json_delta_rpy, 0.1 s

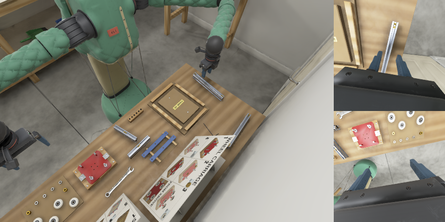R 522 -719 277, 0 0 -100, 0 -100 0, 110. L 695 165 110, 0 0 -100, 11 99 0, 40. Base. Camera 1018 -549 974, -32 37 -87, 74 67 2

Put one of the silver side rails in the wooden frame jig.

{"right": {"position": {"x": 0.5, "y": -0.1, "z": -0.3}}, "left": {"position": {"x": 9.3, "y": -1.2, "z": -10.5}}}
